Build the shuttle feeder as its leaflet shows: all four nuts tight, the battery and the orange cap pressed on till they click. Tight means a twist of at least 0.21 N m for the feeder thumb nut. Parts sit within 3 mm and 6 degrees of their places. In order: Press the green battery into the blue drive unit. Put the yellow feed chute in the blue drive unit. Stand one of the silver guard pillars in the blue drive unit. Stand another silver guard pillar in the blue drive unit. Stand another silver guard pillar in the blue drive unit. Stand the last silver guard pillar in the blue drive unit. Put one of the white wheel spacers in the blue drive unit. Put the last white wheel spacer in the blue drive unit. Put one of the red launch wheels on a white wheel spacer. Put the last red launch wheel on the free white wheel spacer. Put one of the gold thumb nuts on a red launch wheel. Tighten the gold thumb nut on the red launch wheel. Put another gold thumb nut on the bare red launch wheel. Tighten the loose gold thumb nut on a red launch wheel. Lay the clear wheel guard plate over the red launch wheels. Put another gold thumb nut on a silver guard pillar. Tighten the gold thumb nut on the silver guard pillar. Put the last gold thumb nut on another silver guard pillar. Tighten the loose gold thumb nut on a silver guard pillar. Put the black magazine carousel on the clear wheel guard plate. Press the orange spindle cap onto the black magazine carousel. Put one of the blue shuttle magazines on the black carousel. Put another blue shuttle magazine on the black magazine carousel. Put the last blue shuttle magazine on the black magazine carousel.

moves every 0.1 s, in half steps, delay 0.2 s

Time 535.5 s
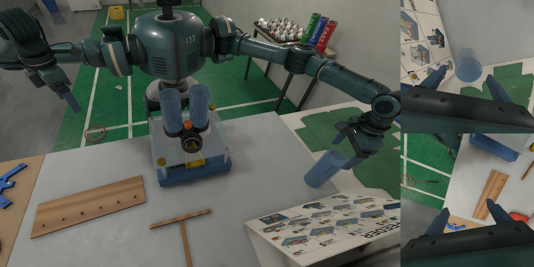C549 R401589358500600501576500435086e345569394 L619624333498600500517500598092e590575402

L504524504
L502532502
L500540500
L500544500
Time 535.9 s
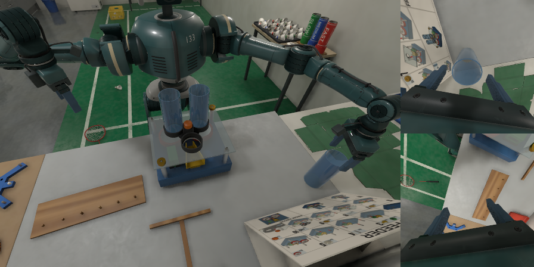C549 R401589358500600501576500435086e345569395 L620629334498600500517500598092e591576404

L502546500
L502548504
L502548502
L500538502
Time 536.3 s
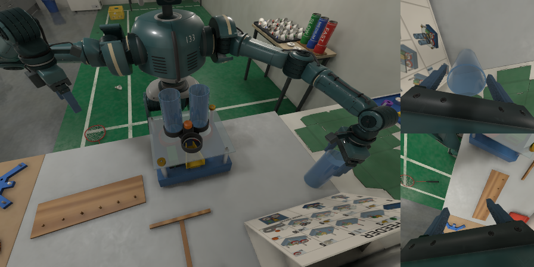C549 R401589358500600501576500435086e345569395 L620638334498600500517500598092e591581404

L500524500
L500510500
L500504500
hold
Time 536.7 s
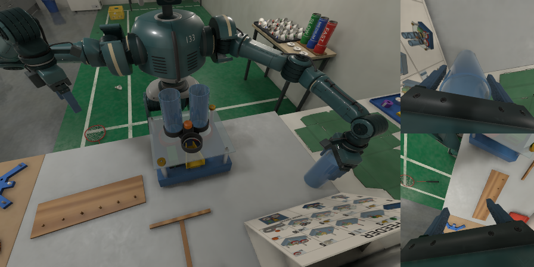C549 R401589358500600501576500435086e345569395 L620645334498600500517500598092e591584404

hold
L498500498500500500493
L496500496
hold
L498498498500500500493
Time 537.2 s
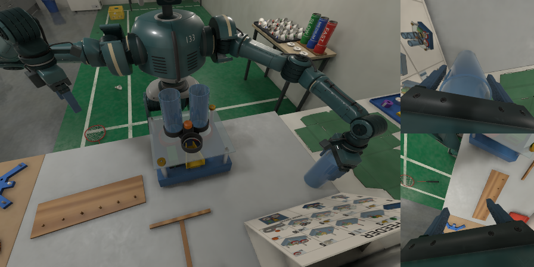C549 R401589358500600501576500435086e345569395 L620646334498600500517500598088e590585404

hold
L500500500500500500493
hold
L500500500500500500493
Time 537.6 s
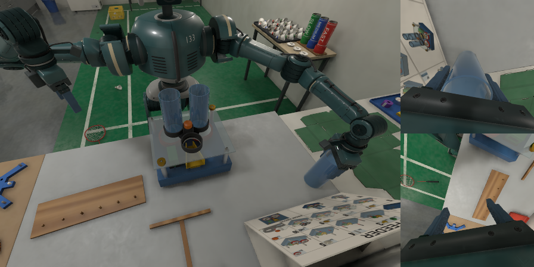C549 R401589358500600501576500435086e345569395 L620645334498600500517500598074e590585404

hold
hold
L502490500500500500504
L502476500
L500460500
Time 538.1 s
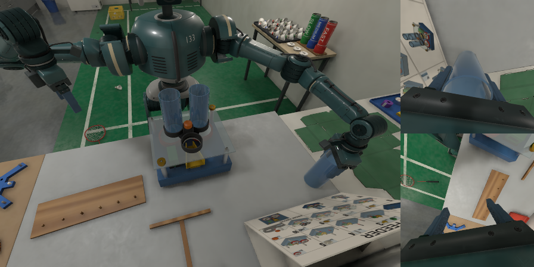C549 R401589358500600501576500435086e345569395 L620645334498600500517500598071e590585404

L498446502
L490436502500504500500
L478426503500508500500
L468414507500512500500e513458520
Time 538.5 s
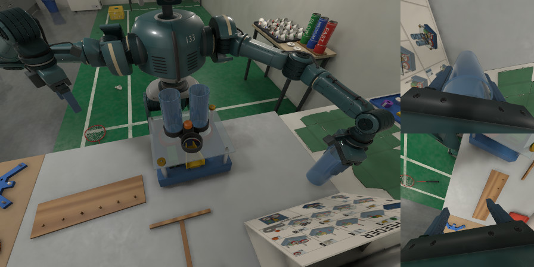C549 R401589358500600501576500435086e345569395 L620640334498600500517500598071e591582404

L464404509500514500500
L460400514500516500500
L452404512500516500500
L444416512500516502500
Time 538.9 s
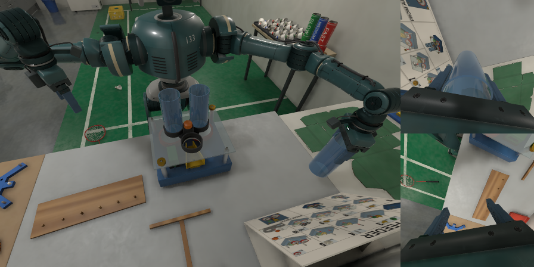C549 R401589358500600501576500435086e345569394 L614621335499600500525501597071e593574408

L436432510502518502500
L422448509502520500500
L408462510500522500500e500482506
L396474510500524500500
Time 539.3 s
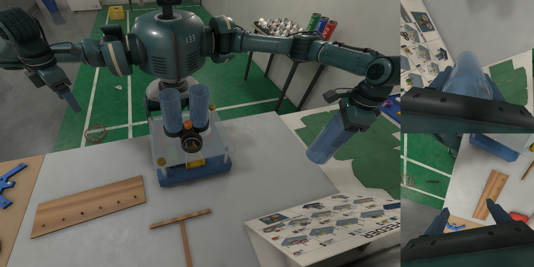C549 R401589358500600501576500435086e345569394 L603603338498600500537501593071e594568410

L392484508500526502500
L392490506500526502500e490486488
L394492508502524502500e488478488
L394488510500524500500e483478481
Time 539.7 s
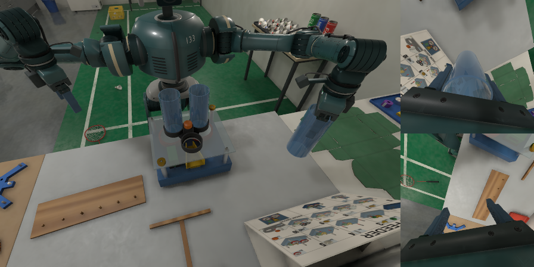C549 R401589358500600501576500435086e345569394 L582597339499600500552500585071e594565411

L392486508500526500500e479484475
L394488508500526502500e475478473
L398488508500524502500e471470475
L400490506500524500500e465474469
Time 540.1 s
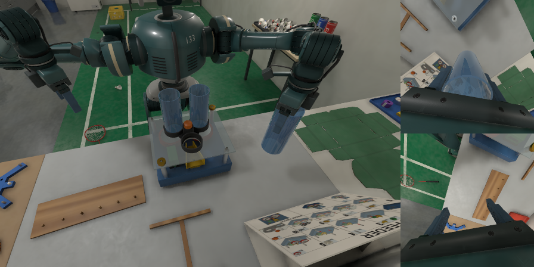C549 R401589358500600501576500435086e345569394 L560595341499600500567500574071e590561407

L396490502500524500500e458480460
L394488506500524502500e454482458
L394488512500524502500e452484462
L405492516500524500500e455488466
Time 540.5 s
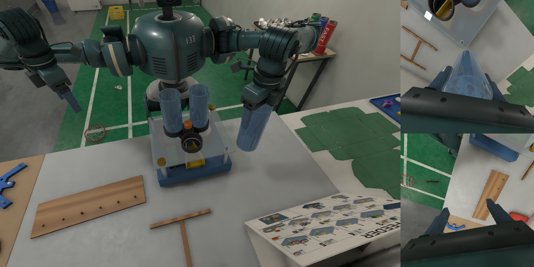C549 R401589358500600501576500435086e345569394 L538592342499600501579500561071e583556400

L413496515500522500500e457488468
L419498515500516500500e459490472
L421500517500512502500e457492474
L423502519500512502500e457492476
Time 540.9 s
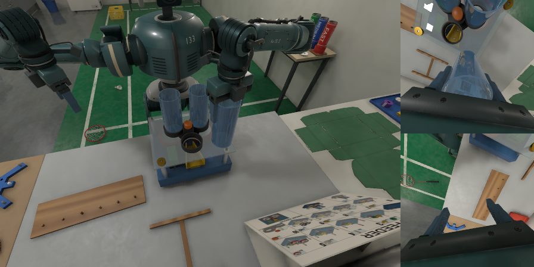C549 R401589358500600501576500435086e345569394 L517591345499600501588500547071e574553392

L429504521500514500500
L439508518500512500500
L449512514500510500500
L468518507
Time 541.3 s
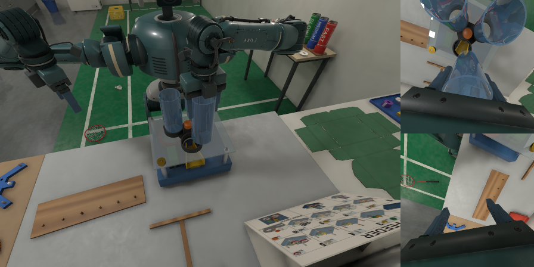C549 R401589358500600501576500435086e345569394 L501591349499600501592500538071e565551387

L484522503
L496520500
L498514500
L500506500
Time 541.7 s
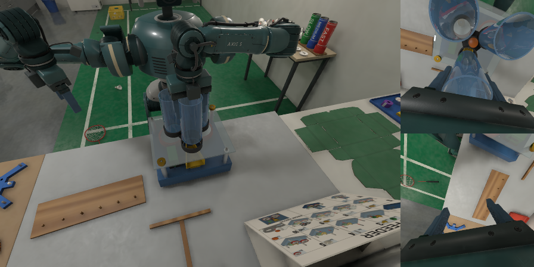C549 R401589358500600501576500435086e345569394 L493595351499600501594500534071e560553384

hold
hold
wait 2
L502500498
hold
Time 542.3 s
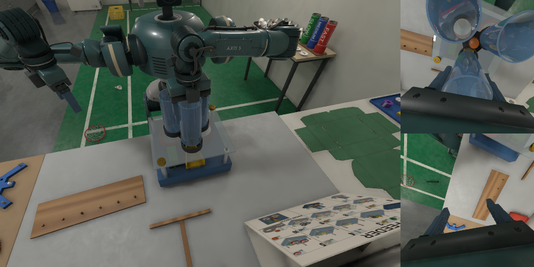C549 R401589358500600501576500435086e345569394 L493597351499600501594500534071e560554384

L502500500
hold
hold
L498500502
L498502502
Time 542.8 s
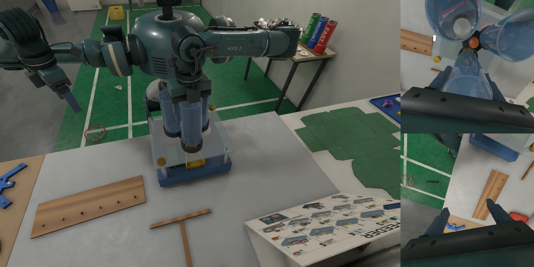C549 R401589358500600501576500435086e345569394 L493597351499600501594500534071e561554384

L498504504
L500506506
L500506506
L500506504
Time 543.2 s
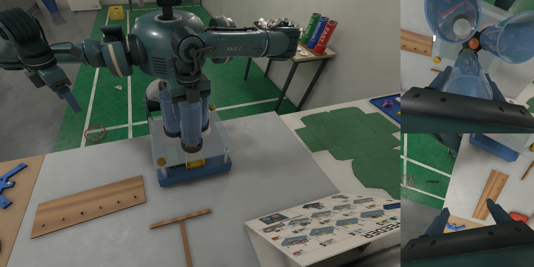C549 R401589358500600501576500435086e345569394 L493598351499600501594500534071e561554384

L500506502
L500506500
hold
L500502500
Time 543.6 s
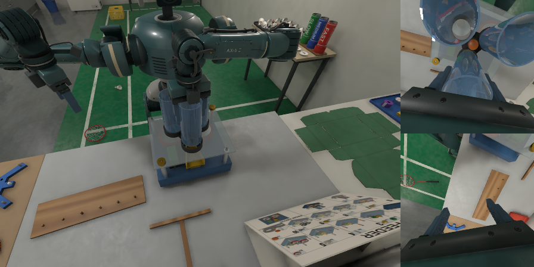C549 R401589358500600501576500435086e345569394 L493599352499600501594500534071e561554384

hold
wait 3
L500500500
L502502500
L502506500
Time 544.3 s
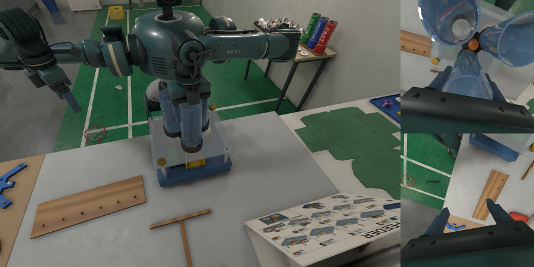C549 R401589358500600501576500435086e345569394 L493600352499600501594500534071e561555384

L502506500
L500504500
L500502500
L498502500
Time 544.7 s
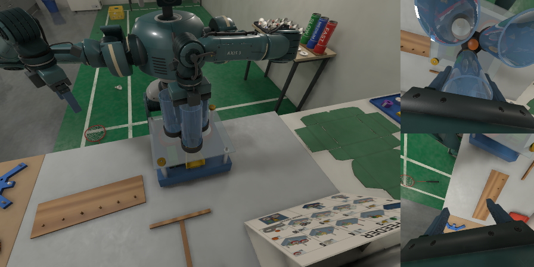C549 R401589358500600501576500435086e345569394 L494601352499600501594500534071e562555384

hold
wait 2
L500500500
L500502498
L500504500
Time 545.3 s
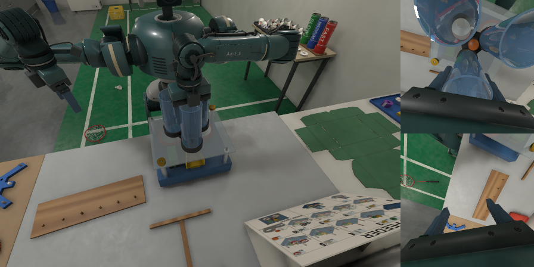C549 R401589358500600501576500435086e345569394 L493601352499600501594500534071e562556384

L500504500
L500504500e500496502
L500504500e500496502
L500506500
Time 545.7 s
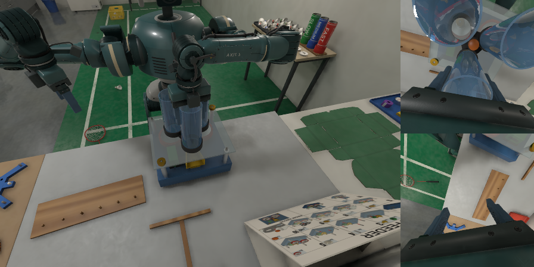C549 R401589358500600501576500435086e345569394 L493602352499600501594500534071e562556384

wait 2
L498504500
L498500500
L498498500
L500498502
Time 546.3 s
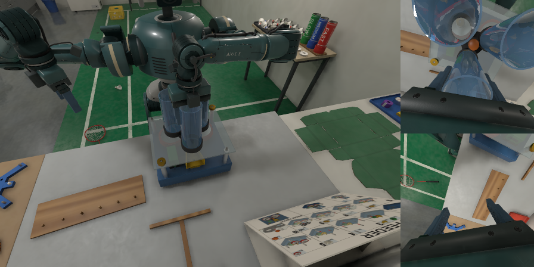C549 R401589358500600501576500435086e345569394 L493602352499600501594500534071e562555384

L500498502
hold
L500502498
L500504498
L500504500
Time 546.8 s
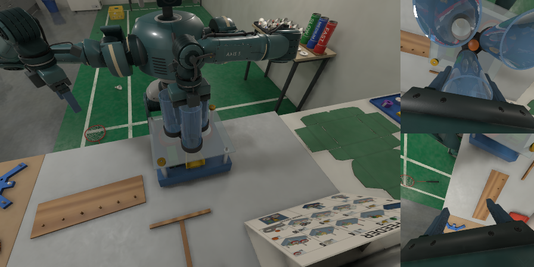C549 R401589358500600501576500435086e345569394 L493602352499600501594500534071e561555384

L500506502
hold
L500506500
hold
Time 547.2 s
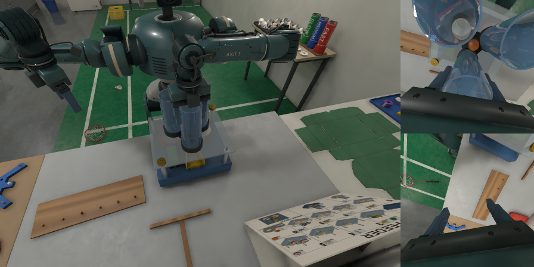C549 R401589358500600501576500435086e345569394 L493602352499600501594501534071e562556384

hold
L500502500
L502498500
L502496500
L502494502
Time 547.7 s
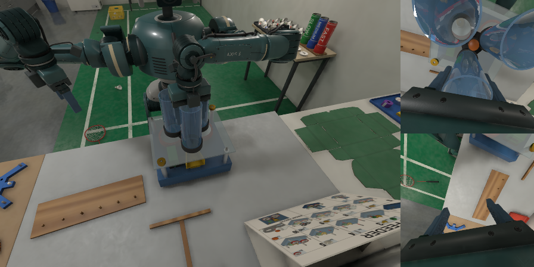C549 R401589358500600501576500435086e345569394 L493602352499600501594501534071e562556384

hold
L500496500
L500500498
hold
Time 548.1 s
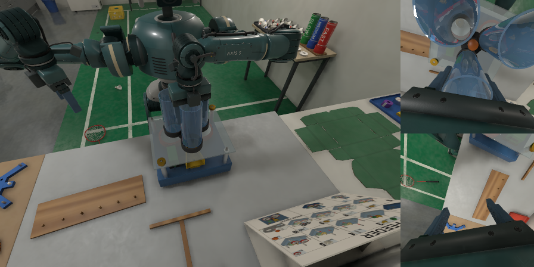C549 R401589358500600501576500435086e345569394 L494601352499600501594500534071e562555384

L500502500
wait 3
L500500500
hold
L500502500
L500504502
L500506502
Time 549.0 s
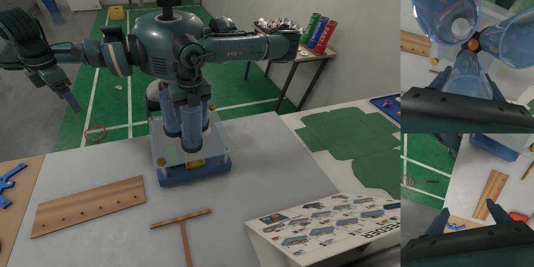C549 R401589358500600501576500435086e345569394 L494601352499600501594500534071e562556384

hold
L500506500
hold
hold
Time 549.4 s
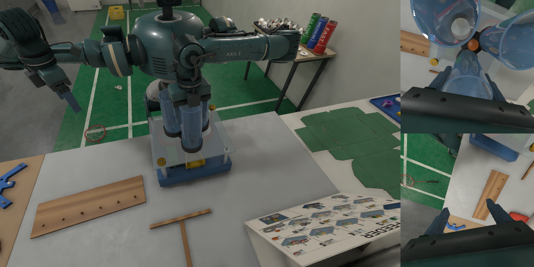C549 R401589358500600501576500435086e345569394 L494602352500600501594500534071e562556384

L500502500
L500500500
L500496502
L500494502
L500494502
hold
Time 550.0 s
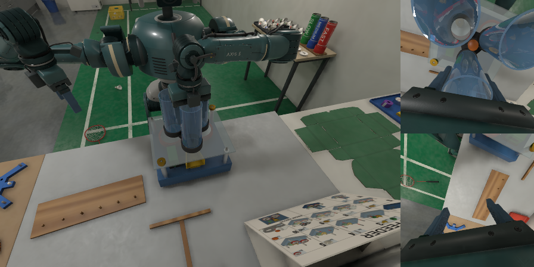C549 R401589358500600501576500435086e345569394 L494602352499600501594500534071e562556384

L500500500
L500502500
hold
hold
hold
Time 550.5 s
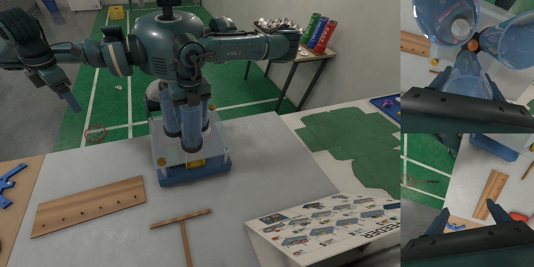C549 R401589358500600501576500435086e345569394 L494601353499600501594500534071e562556384

L500500498
L502500498
hold
hold
hold
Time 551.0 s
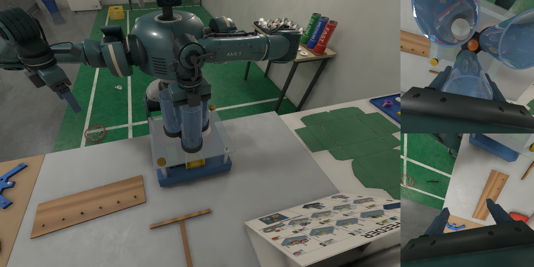C549 R401589358500600501576500435086e345569394 L494602352499600501594500534071e562556384

hold
L498500500
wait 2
L500502498
hold
L498504500
hold
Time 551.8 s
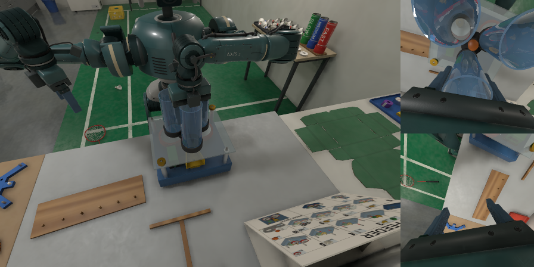C549 R401589358500600501576500435086e345569394 L494602352499600501594500534071e562556384

hold
hold
L500504500
L500508500
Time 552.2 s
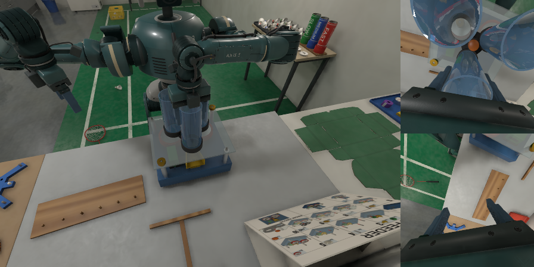C549 R401589358500600501576500435086e345569394 L493602352499600501594500534071e562556384

L500510500
L500510500
L500512500
L502512500
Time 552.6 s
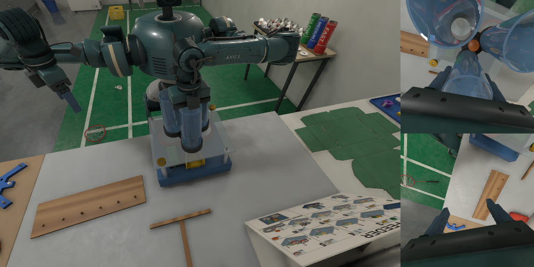C549 R401589358500600501576500435086e345569394 L493604352499600501594500534071e562557383

L500510500
L500508500e502498500
L500508500e502496500
L502508500
